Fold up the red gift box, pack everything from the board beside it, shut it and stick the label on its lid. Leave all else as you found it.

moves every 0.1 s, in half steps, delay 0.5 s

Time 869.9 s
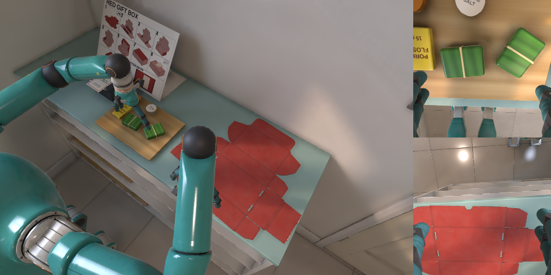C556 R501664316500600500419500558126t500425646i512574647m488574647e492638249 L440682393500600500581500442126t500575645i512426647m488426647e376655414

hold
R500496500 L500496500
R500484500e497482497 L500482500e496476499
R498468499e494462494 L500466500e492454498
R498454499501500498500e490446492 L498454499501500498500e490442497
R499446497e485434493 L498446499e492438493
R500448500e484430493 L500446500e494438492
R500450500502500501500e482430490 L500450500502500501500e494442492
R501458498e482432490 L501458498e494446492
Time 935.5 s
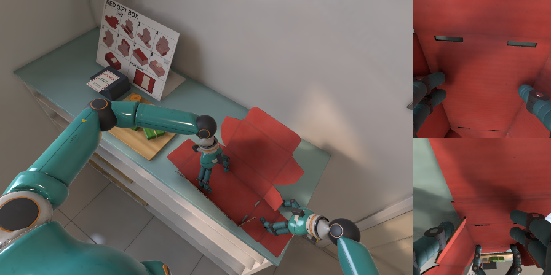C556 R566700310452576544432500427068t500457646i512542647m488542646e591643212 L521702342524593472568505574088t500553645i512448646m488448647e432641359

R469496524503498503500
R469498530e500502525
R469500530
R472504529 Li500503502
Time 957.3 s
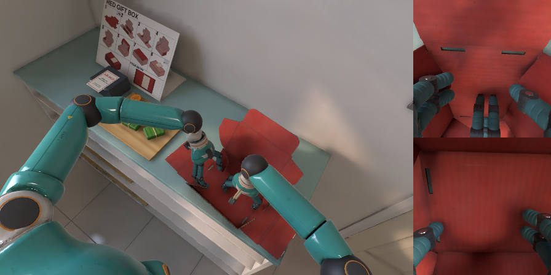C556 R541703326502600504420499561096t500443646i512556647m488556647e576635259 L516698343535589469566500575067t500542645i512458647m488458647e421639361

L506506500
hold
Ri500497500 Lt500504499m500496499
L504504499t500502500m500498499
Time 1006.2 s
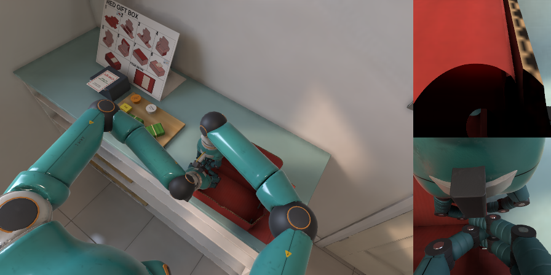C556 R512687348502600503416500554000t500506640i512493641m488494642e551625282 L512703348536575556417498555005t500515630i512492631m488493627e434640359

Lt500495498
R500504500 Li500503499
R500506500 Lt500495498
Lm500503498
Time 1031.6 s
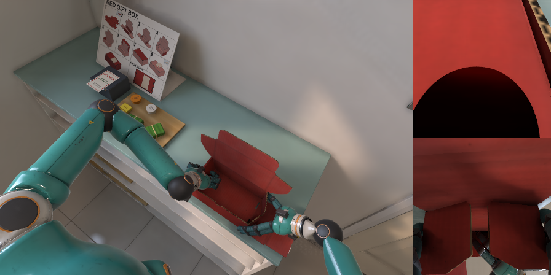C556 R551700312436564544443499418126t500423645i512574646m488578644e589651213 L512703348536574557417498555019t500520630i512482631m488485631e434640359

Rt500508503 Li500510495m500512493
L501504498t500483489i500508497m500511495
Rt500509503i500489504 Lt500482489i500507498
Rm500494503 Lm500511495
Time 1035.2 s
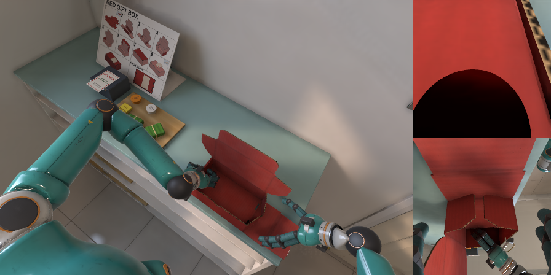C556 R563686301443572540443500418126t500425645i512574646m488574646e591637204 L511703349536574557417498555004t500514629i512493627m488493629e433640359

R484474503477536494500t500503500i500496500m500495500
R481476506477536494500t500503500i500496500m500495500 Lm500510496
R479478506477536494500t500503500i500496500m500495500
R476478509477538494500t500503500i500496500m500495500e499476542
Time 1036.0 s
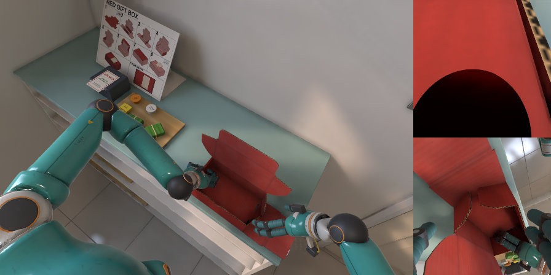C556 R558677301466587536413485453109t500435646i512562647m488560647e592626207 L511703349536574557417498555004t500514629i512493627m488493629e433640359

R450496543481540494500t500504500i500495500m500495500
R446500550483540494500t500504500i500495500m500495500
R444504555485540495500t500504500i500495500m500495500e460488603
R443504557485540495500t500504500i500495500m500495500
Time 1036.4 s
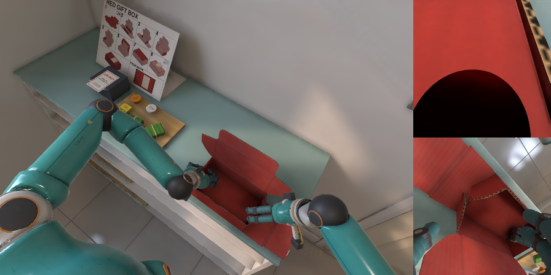C556 R553673304479594528403484482099t500439646i512556647m488555647e591622218 L511703349536574557417498555004t500514629i512493627m488493629e433640359

R444502555485540495500t500504500i500495500m500495500
R444504555485536495500t500504500i500495500m500495500
R443506557487532494500t500505500i500495500m500495500
R445512560491526495500t500505500i500495500m500495500
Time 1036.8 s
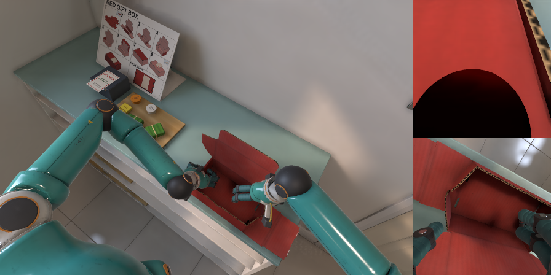C556 R542672314490598519402488513089t500444646i512550647m488549646e587621239 L511703349536574557417498555004t500514629i512493627m488493629e433640359

R446516562492520498500t500505500i500495500m500495500
R450520562496512499500t500504500i500495500m500495500
R454520563498506499500t500504500i500495500m500495500e432504554
R457524566500504500500t500504500i500495500m500495500 Li500511492m500509496
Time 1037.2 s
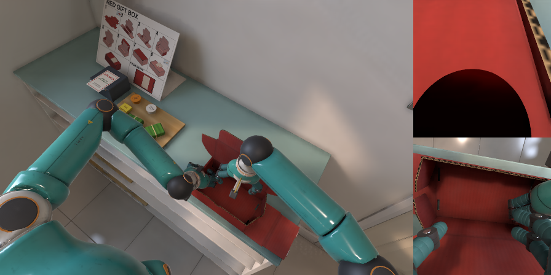C556 R530673326498600509409495542079t500449646i512545647m488543646e575619260 L511703349536574557417498555004t500514629i512493627m488493629e433640359

R461524561t500504500i500495500m500495500
R476516536t500505500i500495500m500495500
R492506512t500505500i500495500m500495500
Rt500505500i500495500m500495500
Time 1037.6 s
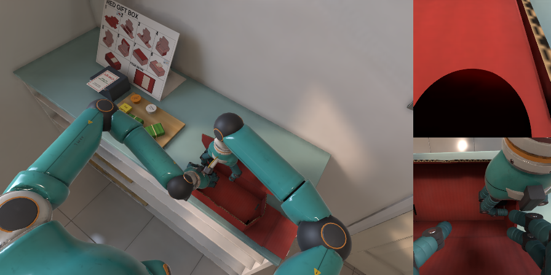C556 R519676339502600502417500556067t500454646i512539647m488538646e560621276 L511703349536574557417498555004t500514629i512492627m488493630e433640359

Rt500505500i500495500m500495500
Rt500505500i500495500m500495500
Rt500505500i500495500m500495500
Rt500506500i500495500m500495500
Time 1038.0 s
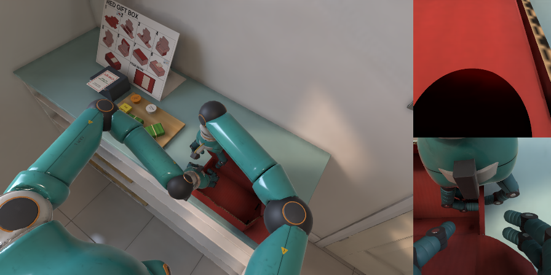C556 R511680350502600502418501557058t500458646i512534647m488533647e547623284 L511703349536574557417498555004t500514629i512492626m488493629e433640359

Rt500506500i500495500m500495500
Rt500506500i500495500m500495500
Rt500506500i500495500m500495500
Rt500506500i500495500m500495500
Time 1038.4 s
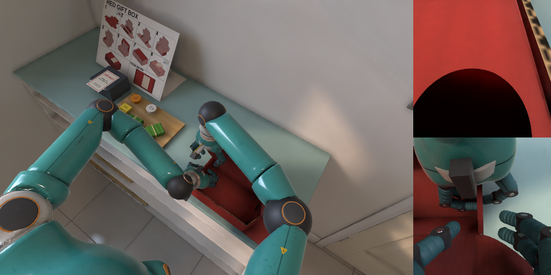C556 R511681350502600502418500557047t500464646i512529647m488527647e547623284 L511703349536574557417498555004t500514629i512492626m488493630e433640359

Rt500506500i500495500m500495500
Rt500506500i500495500m500495500
Rt500506500i500495500m500495500
Rt500506500i500495500m500495500 Li500511491m500509497
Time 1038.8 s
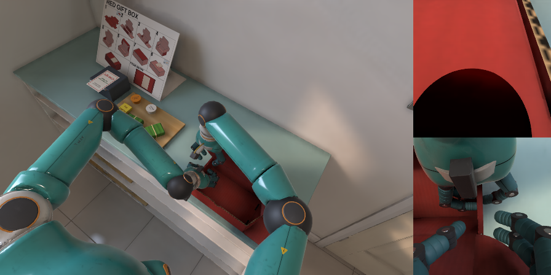C556 R511681350502600502418500557033t500472646i512522647m488521647e547623284 L511703349536574557417498555004t500514629i512492626m488493630e433640359

Rt500506500i500495500m500495500
Rt500506500i500495500m500495500
Rt500506500i500495500m500495500
Rt500506500i500494500m500495500
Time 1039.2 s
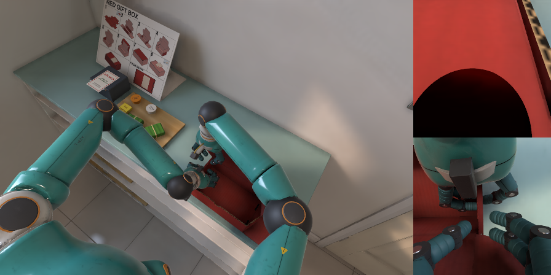C556 R511681350502600502418500557021t500478646i512517647m488516647e547623284 L511703349536574557417498555004t500514629i512492626m488493630e433640359

Rt500506500i500495500
R502506501500502500500t500505498i500496499m500497499
R500510500500506500500t500515493i500489495m500488495
R500510500t500523486i500481490m500481490
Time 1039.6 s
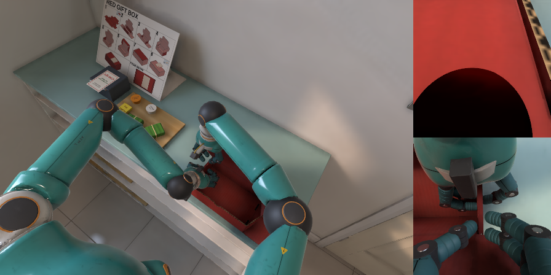C556 R511681350502600502418500557008t500485646i512512647m488510647e547623284 L511703349536574557417498555004t500514629i512492626m488492630e433640359

R498508499t500528480i500477486m500477486
R498508499t500525483i500480488m500479488
R500506500t500524483i500480488m500479488
Rt500522485m500481489
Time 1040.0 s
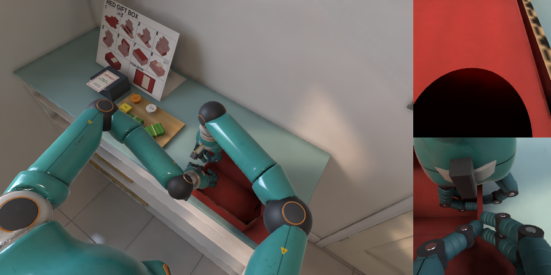C556 R511681350502600502418500557000t500493646i512506647m488505647e547623284 L511703349536574557417498555004t500514629i512492626m488492630e433640359

hold
Rt500521485m500482489
Rt500520486i500483490m500483490
hold
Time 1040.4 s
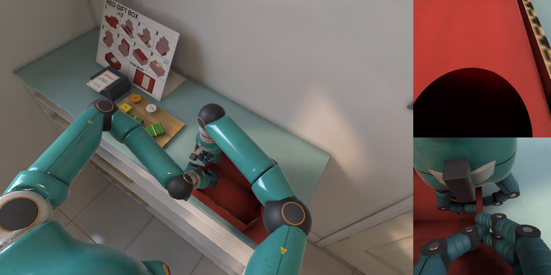C556 R511683350502600502420500559000t500501642i512500644m488499644e547624284 L511703349536574557417498555004t500514629i512492626m488492630e433640359

Rt500521486
hold
Rt500520486
Rt500519487i500484491m500484490
hold
hold
hold
hold
hold
hold
hold
hold
hold
Lt500483488i500512490m500509497
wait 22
R502506501
R503512499
R503516499
R502516501
R500516500t500522485i500482489m500482489
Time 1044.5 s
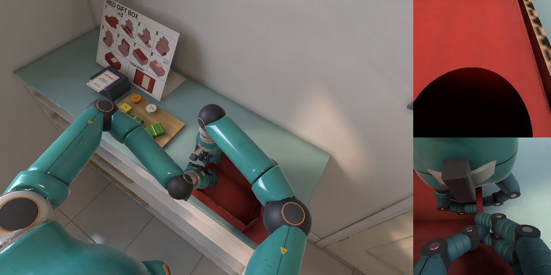C556 R511683350502600502420500559000t500501642i512500644m488499644e547624284 L511703349536574557417498555004t500514629i512492626m488492630e433640359

R503518499t500518488i500485492m500484491
R503524499t500515491i500488495m500488494
R503526497t500511494i500492497m500492496
R503528497t500510495i500494498m500494497
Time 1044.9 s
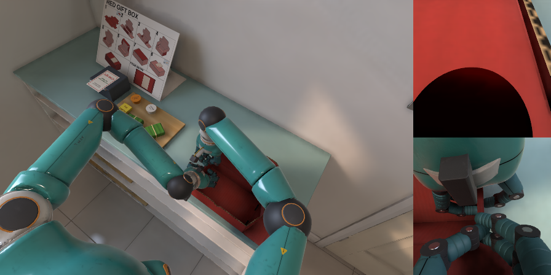C556 R511685350502600502420500559000t500501642i512500644m488499644e548625284 L511703349536574557417498555004t500514629i512492626m488492630e433640359

Rt500511494i500493498m500493497
Rt500512493i500492497m500493496
Rt500513492m500492496 Lt500483489i500513489
Rt500514492i500491497m500491496
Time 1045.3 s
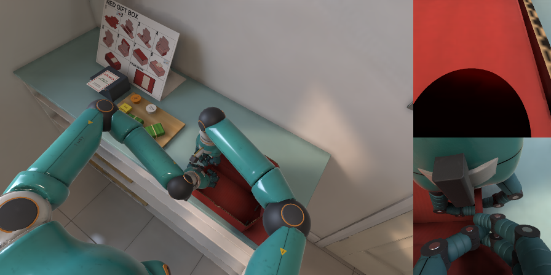C556 R511686350502600503420499559000t500501642i512498642m488497643e548626284 L511703348536574557417498555004t500514629i512492626m488492630e433640359

Rt500514491i500491496
R505530497t500515491i500490496m500490495
R507536498
R508540496t500516490i500489496m500489495
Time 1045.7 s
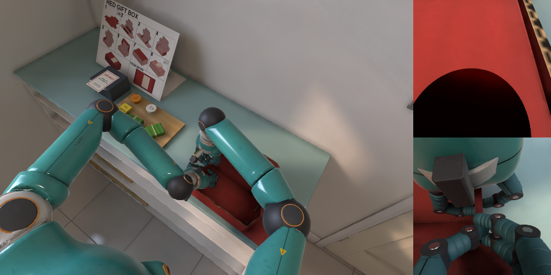C556 R511686350502600503420499560000t500500642i512498642m488497643e548626284 L511703348535574557417497555004t500514629i512492626m488492630e433640359

R509542497i500489496m500489495
Rt500517489i500489496m500489495
Ri500488495m500489494
R510540495t500518488m500488494
Rt500518488i500488495
Rt500519487i500488495m500488494
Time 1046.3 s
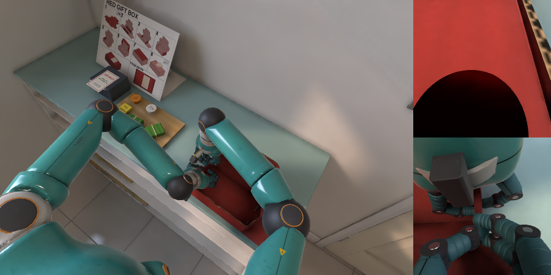C556 R511686350501600503420499559000t500501642i512497641m488496642e548626284 L511703348536574557417497555004t500513629i512492626m488492631e433641359

Ri500487495m500488494
Rt500519487m500487494 Lt500489494i500509493m500506498
Rt500520487i500487495 Lt500497499i500502499m500502500
Rt500520486i500486494m500487493 Lt500501500i500499500m500500501
Lt500500499i500499500m500500499
Lt500499499i500500499m500500499
Rt500519487i500487495m500488494 Li500501500m500501500
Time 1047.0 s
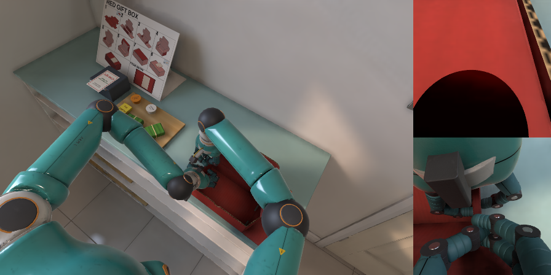C556 R510687350501600503420499559000t500502641i512496640m488495641e547627284 L511703348536574557417497555004t500513629i512492626m488492631e434641359

Rt500518487 Lm500501500
hold
Lt500498499
Rt500517488 Lt500497499
Rt500512493i500491498m500492497
Rt500493505i500506506m500508505 Lt500497499i500501499m500502500
Rt500492505i500507507m500509506
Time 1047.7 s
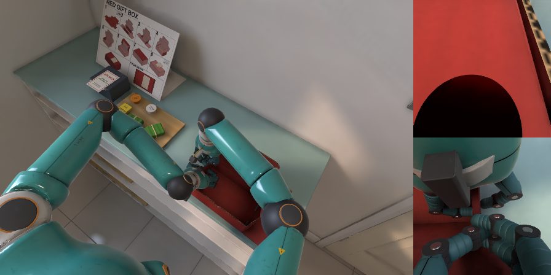C556 R510687351501600503420499559000t500504640i512496639m488494640e547627284 L511703348536574557416498555006t500515630i512491627m488491631e434641359

Lt500497498
Rt500495503 Lt500496498m500502499
Rt500493504i500506506m500509505
Rt500498502i500503505m500505504
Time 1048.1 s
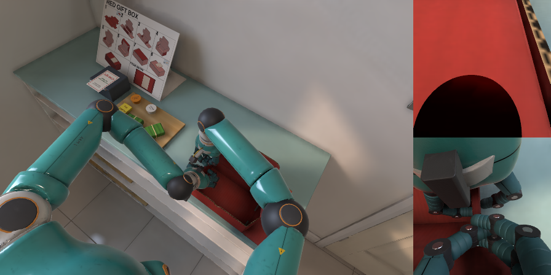C556 R510687351501600503420499559000t500505640i512496639m488493640e547627284 L511703348536574557416498555006t500515630i512492627m488491631e434641359

Rt500511494i500493499m500495498 Lt500496498
Rt500519487i500487495m500489494
Rt500517488
Rt500518487i500487495m500489494 Lt500496498
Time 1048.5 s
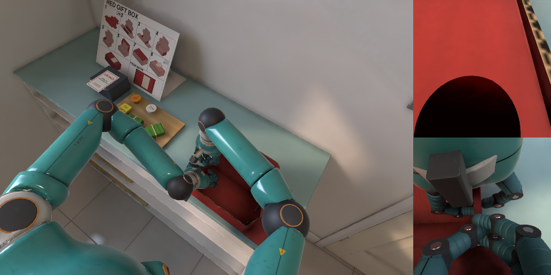C556 R511686350501600503420499560000t500502641i512497641m488495641e547627284 L511703348536574557417498555006t500515630i512492627m488492631e434641359

Rt500519487i500486495m500488494 Lt500500498i500497500m500498499
R510538495t500518487 Li500496500m500497499
Rt500499501i500501504m500503503 Lt500501498m500497499
R510538495t500487507i500509508m500512507 Lm500498499
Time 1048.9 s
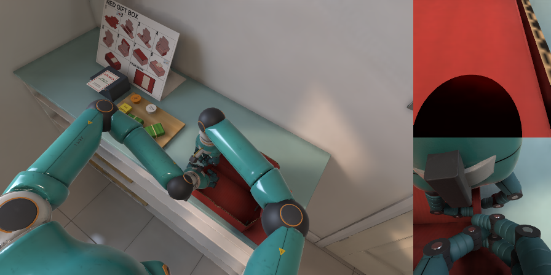C556 R510687351501600503420499559000t500505640i512496640m488494640e547627284 L511703348536574557416498555005t500514630i512492627m488491631e434641359

Ri500510508 Lt500501499i500501500m500499500
Lt500501500
Lt500502501m500500501
hold
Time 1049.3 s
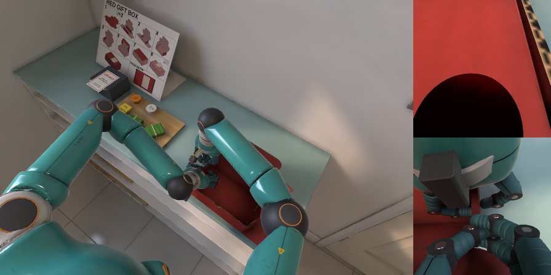C556 R510687351501600503420499559000t500508639i512494639m488491639e547627284 L511703348536574557417498555009t500515629i512489627m488489630e434641359

Lt500500501i500498502m500497500
Lt500499501i500497503
Li500497503
hold
Li500498501
Rt500492504
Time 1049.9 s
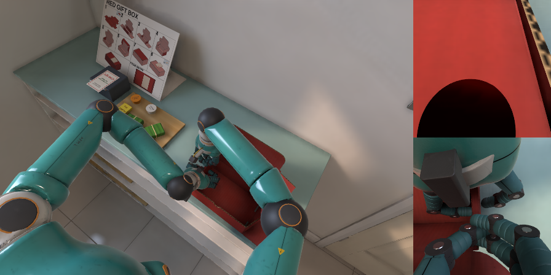C556 R510687350502600503420500560000t500503641i512495639m488492640e547627284 L511703348536574557417498555012t500517628i512489627m488488631e434641359

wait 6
R507530498
R505520497
R503508499
R503498499
R501488498m500510505
R499480497e503480497
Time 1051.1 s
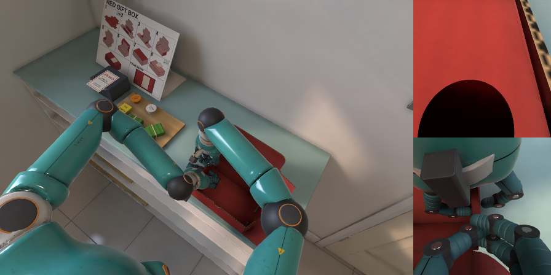C556 R511687350502600503420500560000t500503641i512495639m488492640e547627284 L511703348536574557417498555014t500516629i512485630m488485630e434641359

R499476497
R501478498
R501488498
hold
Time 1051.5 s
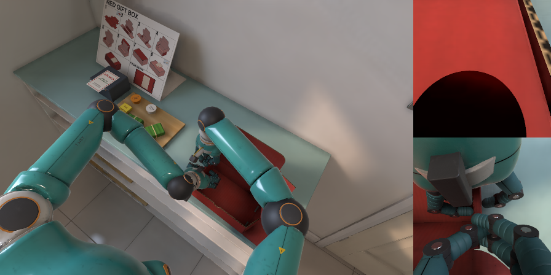C556 R511686350502600502420500560000t500503641i512496642m488495642e547626284 L511703348536574557417498555014t500516629i512485630m488485630e434641359

Li500500501
hold
Lt500499500i500501501
Li500501500
